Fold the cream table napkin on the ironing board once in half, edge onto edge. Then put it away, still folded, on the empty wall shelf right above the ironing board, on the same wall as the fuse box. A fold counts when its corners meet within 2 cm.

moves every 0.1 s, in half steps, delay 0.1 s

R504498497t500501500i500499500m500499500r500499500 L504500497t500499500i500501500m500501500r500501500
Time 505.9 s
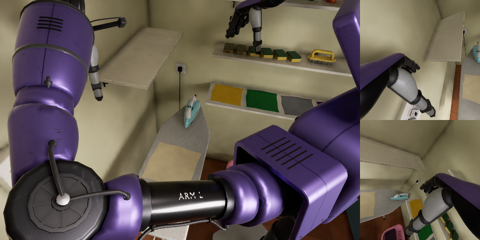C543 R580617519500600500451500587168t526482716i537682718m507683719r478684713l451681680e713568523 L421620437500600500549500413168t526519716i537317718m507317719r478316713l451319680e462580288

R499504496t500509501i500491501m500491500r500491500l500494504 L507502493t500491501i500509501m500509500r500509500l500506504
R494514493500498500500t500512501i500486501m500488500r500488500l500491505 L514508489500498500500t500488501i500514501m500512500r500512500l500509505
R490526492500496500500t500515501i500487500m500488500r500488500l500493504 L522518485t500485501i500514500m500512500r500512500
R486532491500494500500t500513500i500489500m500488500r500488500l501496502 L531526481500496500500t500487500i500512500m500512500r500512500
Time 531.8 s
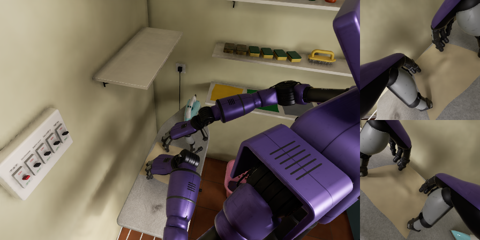C543 R507797499501600500401501512140t526502718i536664719m507672718r478664713l452665688e657686507 L488797447500600500586500449138t526496718i537338719m507326718r478338712l452337689e502734305

Rt500512500 Lm500512501
Rt499489499i500504499m500491500r500500499 Lt500499500i500502500m500502501r500501500l500501500
Rt499483499i500507499m500491500r500501500 Lt501489500i500506500m500502500
Rt500482498m500491500r500501500 Lt500502500i500499500m500505500r500499500l500498499
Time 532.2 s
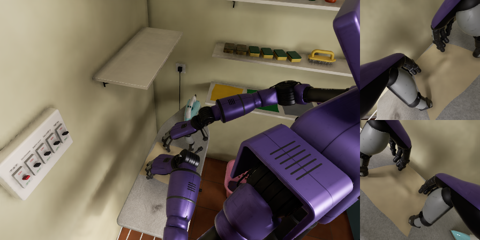C543 R507797499500600500401500512123t526514718i536657720m507668719r478663713l452665688e657686507 L487797447500600500586500449132t526495718i537340719m507334719r478339712l452338689e502734305

Rt500495500i500502500 Lm500507500
Rt501501500 Lt499511499m500507500
Rt500503501i500499500 Lt500504499m500505500
Rt500498500i500504500m500503501r500504500l500504498 Lt500506500i500495500m500499500r500496500l499492497
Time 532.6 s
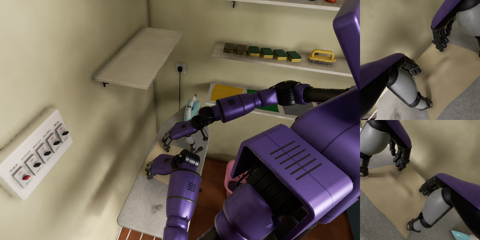C543 R507797499500600500401500512137t526499718i536663719m507661719r478664713l452665688e657686507 L487797447500600500586500449131t526496718i537339719m507339719r478338712l453340690e502734305

Rt500491500i500509500m500511501r500510500l500509496 Lt501510500i500489500m500490500r500490500l499489496
Ri500509500m501513501 Lm500488500l499489495
Ri500505500m501514500 Lm500487500
Rm500509500 Lt500501500m500492500
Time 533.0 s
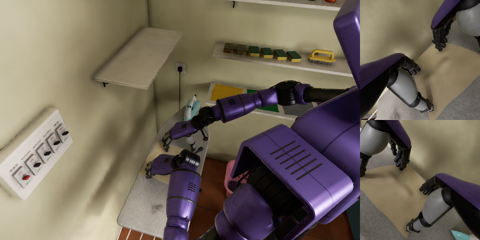C543 R507797499500600500401500512153t526492718i537672719m507669720r478673713l451673684e658686507 L488797447500600500586500449150t526507718i537329719m507332719r478329713l452331686e502734304

Rm500507500
Rm500504500
hold
Rm500501500 Lm500499500
Rm499500500 Lm500500501
Rm499499500 Lm500501501
hold
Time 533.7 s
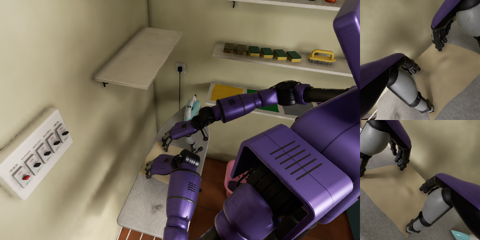C543 R507797499500600500401500512158t526491718i537673719m507677719r478674713l452674684e658686507 L488797447500600500586500449155t526508718i537328719m507326720r478328712l453332686e502734305

Rm500498500 Lm500501500
R504498497m500497500 Lm500502500
R504494497 L502494498
R504486497m500497500 L502488498m500502500
R502480498 L502482498
R502482498 L502482498
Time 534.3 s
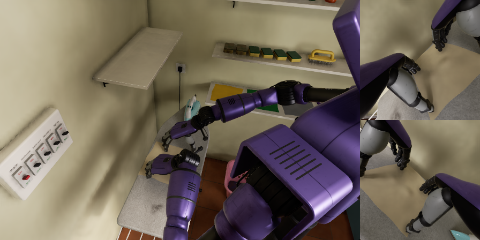C543 R508796499501600500401501512157t526491718i537673719m507674719r478674713l452674684e658685508 L488796447500600500586500449154t526508718i537328719m507328720r478328712l453332686e501734305

R503490495
hold
hold
hold
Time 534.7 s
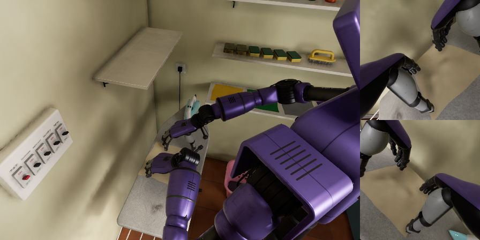C543 R507794499501600500401501512156t526491718i537673719m507673719r478674713l452674684e658684508 L488794447501600500586499449154t526508718i537328719m507328719r478328712l453332686e501734305

R500498498t500505500i500496500m500496500r500496500l500499501 L498496500t500495500i500505500m500504500r500505500l499505502
R496498499t500512500i500488500m500488500r500488500l500492504 L494498501t500487500i500512500m500512500r500513500l499512505
R489498498t500512500i500488500m500488500l500491504 L488498502t500488500i500512500r500513500l499513504e491500526
R485496499t500512500i500489500m500488500r500488500l500490504 L484498503t500488500i500512500m500512500r500513500l499512501
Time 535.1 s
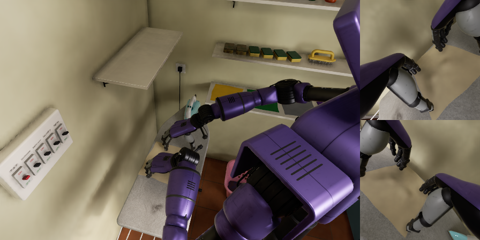C543 R507794499501600500401501511145t526496718i537667720m507668719r478669713l452671685e657684508 L487793447501600500586499449142t526502718i537335719m507333719r478334712l452341690e501734305

R482496502t500511500i500488500m500488500r500488500l500488504 L483498506t500488500i500512500m500512500r500513500l500509499
R480496504t500511500i500488500m500488500r500488500l500487502 L483500506t500489500i500512500m500512500r500513500
R482498504t500511500i500488500m500488500r500488500l499490500 L483502506t500489500i500512500m500512500r500513500l500508499
R484500501t500510500i500488500m500488500r500488500 L483502506502498502500t500490500i500512500m500512500r500512500l500512500
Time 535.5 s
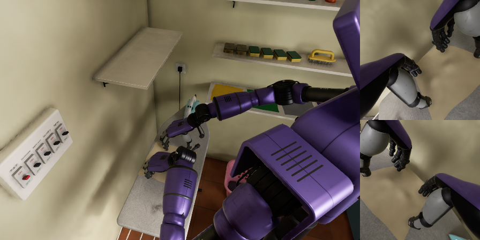C543 R502794500502600499401502511113t526512718i536651719m507651719r478652713l453651693e652683504 L483794449501600499586499449110t526486718i537351719m507349719r478352712l452355691e499733307

R490504500503500504500t500510500i500488500m500488500r500488500l499492499 L488504502t500490500i500512500m500512500r500512500l500513500
R493506497t500510500i500488500m500488500r500488500l500489500 L494506501t500490500i500512500m500512500r500512500l500511500
R500508498t500510500i500488500m500488500r500488500l500489500 L498508500t500490500i500512500m500513500r500512500l500505500
R504508497t500510500i500488500m500488500r500488500l500488500 L502508498t500490500i500511500m500512500r500505500l500503500
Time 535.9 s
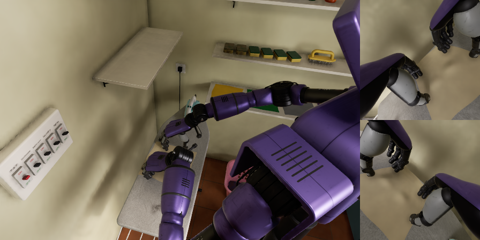C543 R499795501502600499401502511085t526524718i536636720m507636719r478637713l452639691e648683501 L480795450501600500586499449082t526474718i537366719m507365720r478368712l452370691e499733308

R505506497t500510500i500495500m500495500r500495500l500496500 L502506498t500490500i500505500m500506500r500504500
R505504495t500510500i500495500m500495500r500495500l500495500 L502504498t500501500i500501500m500501500r500502500
Rt500501500m500499500r500493500l500494500 Lt500495499i500504499m500503499r500508500l500506500
Rt501508498i500491499m500495499r500492500l500492500 Lt500497500i500502500m500502500r500501500l500501500
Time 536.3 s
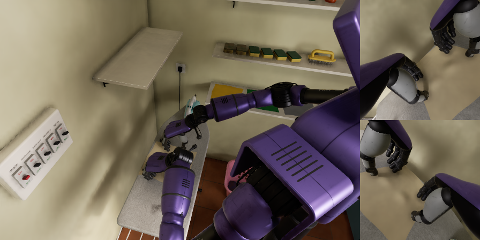C543 R499797501500600500401500511063t526537718i536625719m507626719r478626713l452630691e649684501 L480796450500600500586500449061t526463718i537376719m507375719r478375712l452372691e499733307

Rt501518496i500486497m500492498r500493500l500493500 Lt500494500i500502500r500503500l500503500
Rt501520496i500486497 Lt501487498i500506499m500504499r500502500l500502500
Rt500512498i500492499m500494500r500496500l500496500 Lt501480496i500510498m500506498r500505500l500504500
R505496497t500499501i500499501r500495500l500496500 L504500497t501486497i500508499m500506499r500504500l500504500
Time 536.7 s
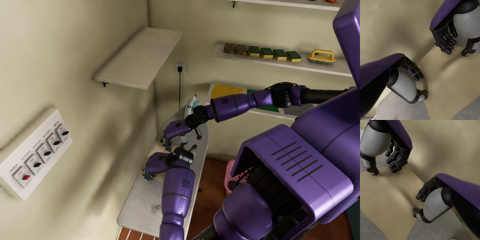C543 R499797501500600500401500511036t527553715i536612717m507618717r478617713l451621691e649684501 L480797450500600500586500449053t527458717i536380719m507378719r478380712l452376691e499733307

R509496496t499493502r500495500l500495500 L507500494t500495499i500504500m500504500r500504500l500504500
R515498495t500495502i500499501m500497500r500495500l500495500 L509498494t499509504i500497502m500500502l500504500
R515498495t500499501m500497500r500496500l501496500 L511498494t499500503i500505501m500508501r500504500l500505500
R513498495i500498500m500497500l501497500 L511500494t499506502i500498501m500499501l500503500
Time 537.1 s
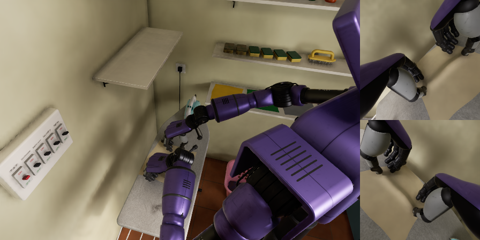C543 R500797501500600500401500511036t527551716i536611718m507615718r478611713l451615691e650684502 L481797450500600500586500449035t527446715i536386718m507384719r478385712l452381691e500733307

R511500496t500503500i500497500m500497500r500497500l500497500 L511500492t500495499i500504499m500503499r500505500l500505500e496502521
R511500496m500497500l500497500 L509500492t501491498i500506499m500503499r500506500l500506500
R513500495t500502500i500497500r500498500 L509500492
R513500495t500503499i500497499m500497500r500497500l500498500 L507500494t500494499l500502500
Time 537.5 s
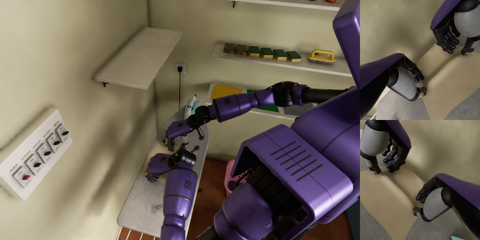C543 R502797501500600500401500511030t527553716i536608719m507611718r478607713l452611691e652685504 L483797448500600500586500449030t527445717i536390719m507388719r478390712l452388691e500733306

Ri500497499l500498500 Lm500502500r500502500l500501500
Rt500502500i500497500m500498500l500498500 Lt500499500i500501500l500501500
Rr500499500 Lr500502500l500502500
Rt500501500m500499500r500499500l500499500 Li500501500m500501500r500502500
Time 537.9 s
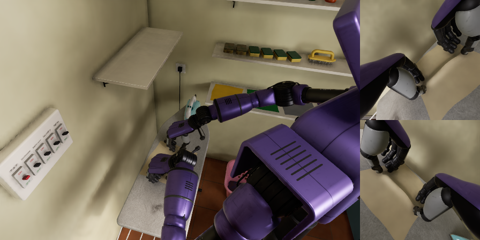C543 R503797501500600500401500511024t527556715i536605718m507608718r478605713l452608691e653685504 L484797448500600500586500449020t527439716i536395718m507391718r478394712l452391691e500733305

Rt500502500i500498500m500498500r500498500l500498500 Lt500498500i500501500m500502500l500502500
R505500497t500503500i500497500r500498500 L500494498
R509500496m500498500l500498500 L496486499i500501500r500501500
R515500495t500502500i500497499m500498500r500498500l500498500 L494484501t500499500i500502500m500501500r500502500l500501500
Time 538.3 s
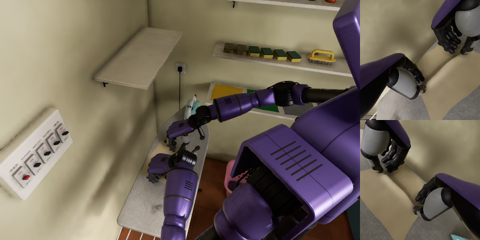C543 R503797501500600500401500511021t527558716i536604719m507606718r478602713l452606691e653685504 L484796448500600500586500449016t527437716i536396718m507393718r478396712l452393691e500733305

R515500495t500502500i500496499m500497500r500497500l500498500 L494490501t499507502i500497501m500500501r500496500l500496500
R515500495t499502500l500498500 L494496501498500498500
R513500495l500498500 L492496502
R511500496t499500500m500499500r500498500l500498500 L494496501
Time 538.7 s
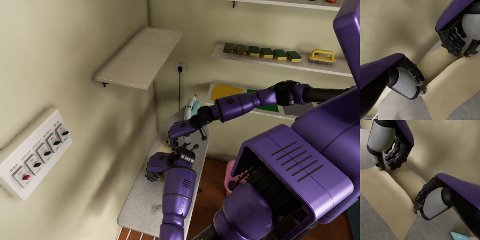C543 R506797500500600500401500511015t527560716i536600718m507603718r478600713l452603691e656685506 L482794449501600499586499449023t526442717i536394719m507393719r478393712l452390691e499733307

Rt500496501i500500501m500500501
Rt499493502i500502501l500499500
Rr500499500l500499500
Rt500497501i500501500r500499500l500498500
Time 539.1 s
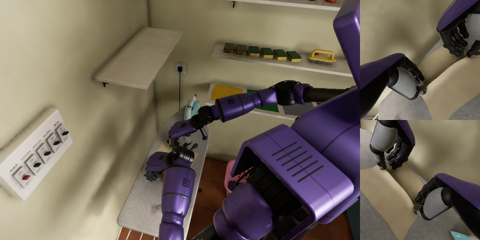C543 R506797500500600500401500511018t527557717i536601719m507603719r478598713l452602691e657685507 L482794449501600499586499449024t526443717i536393719m507393719r478392712l452389691e498732307

Rt500500501i500499500m500499500 Lt500504500i500496500m500495500r500496500l500495500
Rt501507498i500495499m500497499r500499500 Lt500512500i500488500m500488500r500488500l500488500
Rt501516495i500490497m500495498
R503502495t502523493i500487496m500493498r500498500l500499500
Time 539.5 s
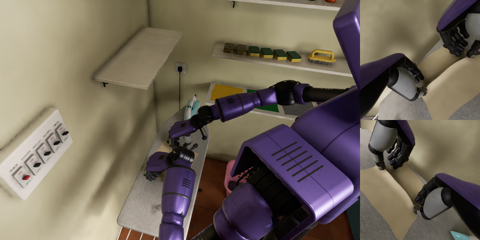C543 R507797500501600500401501511013t527560716i536598718m507600718r478597713l451600691e656685507 L482794449501600499586499449039t526451718i536385719m507385719r478384712l452381691e498732307

Rt501517495r500499500
Rr500499500
Rt501512497i499492498m500497500r500498500l500498500
Rt501512496i499491497
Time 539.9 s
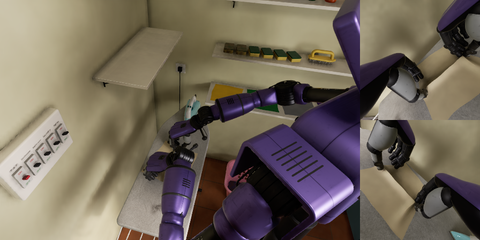C543 R506797500500600500401500511000t527571714i537594718m507595717r478595713l451599691e656685507 L482794449501600499586499449047t526455717i536381719m507381719r478380712l451377691e498732307

Rt502512496i499490497m500497499r500497500l501497500 L500500498
Rt502513496i499489497m500497499r500497500l501497500 L500506498
L502512498
Ri499489496m500498500 L502512498
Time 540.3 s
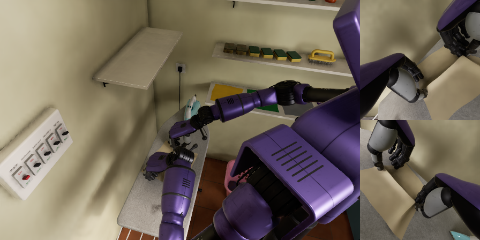C543 R506797500500600500401500511000t526571714i537594718m507591716r478592713l452595691e656685507 L481795449501600499586499449047t526455717i536381719m507381719r478380712l451377691e499733307

Rt503515495i499488496m500498500r500499500l500498500 L502508498
Rr500499500 L502504498
hold
Ri499487496m500498500r500498500l500499500
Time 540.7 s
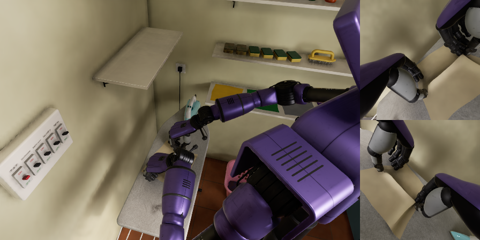C543 R506797500500600500401500511000t525572714i536594719m507590717r478590713l452593691e656685507 L481797449501600499586499449047t526455717i536382719m507381719r478380712l451377691e499733307

Rt504515495
Li501499501
Rt504516495i499487495m500499499r500499500l500499500
R504498497500500500500 L502498498500500500500
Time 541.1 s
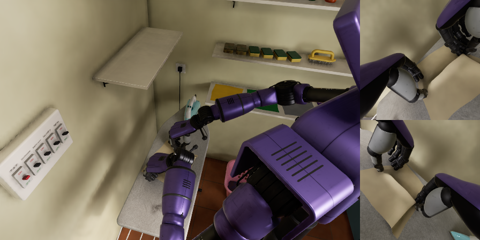C543 R507796500501600500401501513000t524572714i537593719m507588717r478589713l452592691e656685507 L481797449501600500586499450047t526455718i537382719m507381719r478380712l451377691e499733307

Rt505516495i499486495m500499500
hold
Ri499485495m500499500
R503498495m500498500 Li499500500
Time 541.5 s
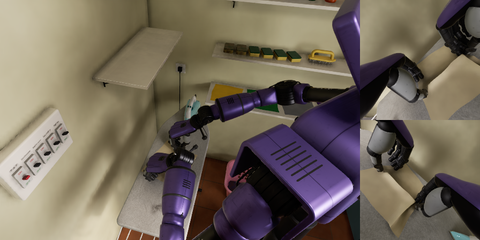C543 R506797500500600499401500511000t524573715i537594720m507587717r478588713l452592691e656685507 L481796449501600500586499450048t526455717i537381720m507381719r478380712l451377691e499733307

Rt505516494
Rt505517494i498485494 Li499500499
Ri498485494
Rm500499499
hold
Li501500500
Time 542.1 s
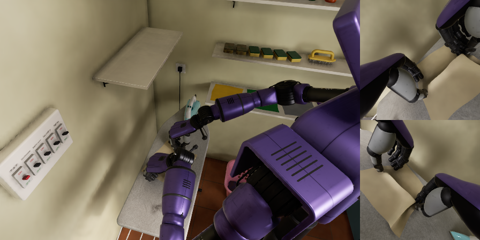C543 R506797500500600499401500511000t524573715i537593720m507586716r478588713l452592691e656685507 L481797449501600500586499449048t526455717i536381719m507381719r478380712l451377691e499733307

hold
hold
hold
hold
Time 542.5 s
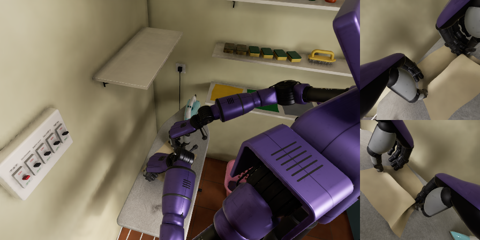C543 R506797500500600499401500511000t523573715i537593720m507586716r478588713l452592691e656685507 L481797449501600499586499449048t526455717i537381719m507381719r478380712l451377691e499733307

hold
hold
hold
hold
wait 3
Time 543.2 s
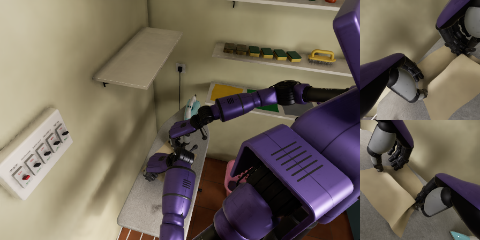C543 R506797500500600499401500511000t523573715i537593720m507586716r478588713l452592691e656685507 L481797449501600499586499449048t526455717i537381719m507381719r478380712l451377691e499733307

hold
hold
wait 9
R504492497
R504486497
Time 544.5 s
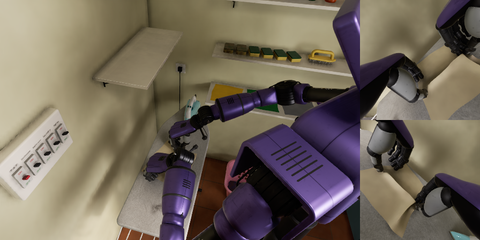C543 R506797500500600499401500511000t523573715i537593720m507586716r478588713l452592691e656685507 L481797449501600499586499449048t526455717i537381719m507381719r478380712l451377691e499733307

R504480497
R503478495
R504476497
R504476497
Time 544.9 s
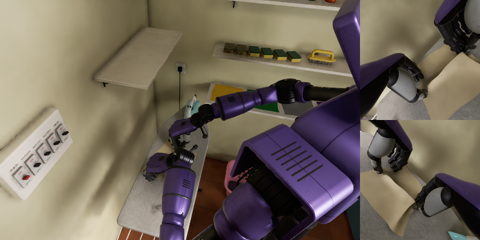C543 R506793500500600500401500511000t523573715i537593720m507586716r478588713l452592691e657683508 L481797449501600499586499449048t526455717i537381719m507381719r478380712l451377691e499733307

R504478497
R504484497
R504492497
hold
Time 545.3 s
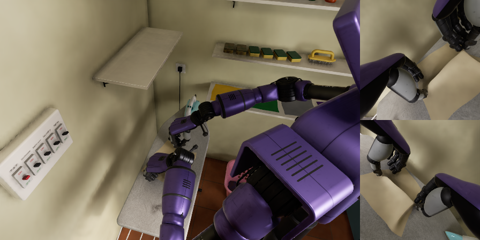C543 R506789500500600500401500511000t523574715i537593720m507586716r478588713l452592691e658681510 L481797449501600499586499449048t526455717i537381719m507381719r478380712l451377691e499733307

hold
hold
hold
hold
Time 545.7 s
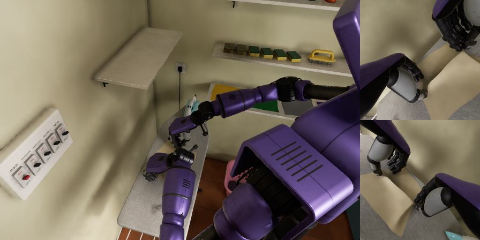C543 R506789500500600499401500511000t522574715i537593720m507586716r478588713l452592691e657681510 L481797449501600499586499449048t526455717i537381719m507381719r478380712l451377691e499733307

hold
hold
hold
hold
